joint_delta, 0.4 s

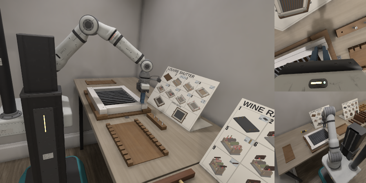R joints 114 36 90 0 55 -5, -178 -536 70, 1 1 -100, -94 33 0, 15. Torso joints 429. Base. Camera -984 -59 445, 83 -45 -32, -45 -89 9

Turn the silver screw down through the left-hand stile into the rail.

R500498504500497227500 B500500500
